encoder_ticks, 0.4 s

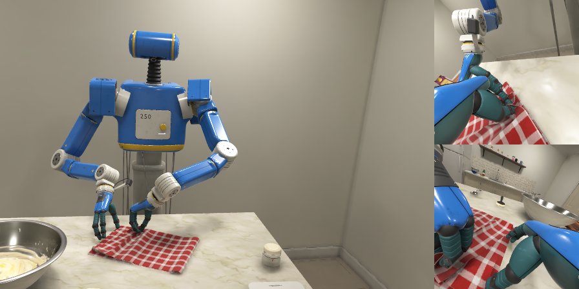R joints -2 31 -30 119 -8 -65 78, 493 -166 20, 27 29 -92, 88 -46 11, 92, tips 15 -5 124, 21 102 125, 4 103 125. L joints 53 22 -63 73 92 -67 -70, 489 -56 18, 0 0 -100, 45 89 0, 0, tips 17 -45 123, 21 -60 124, 3 -49 126. Torso joints 763. Base. Camera 1777 -112 672, -94 24 -23, 22 97 8
2029,2406,1702,3404,1959,1314,2940,92,15,-5,124,21,102,125,4,103,125,2648,2300,1332,2878,3092,1289,1248,0,17,-45,123,21,-60,124,3,-49,126,763,0,0,2048

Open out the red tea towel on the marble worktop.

2010,2450,1739,3455,2001,1302,2924,91,12,-3,124,21,102,125,4,102,125,2639,2367,1396,2968,3134,1280,1315,0,20,-75,106,20,-44,117,5,-35,118,763,0,0,2048
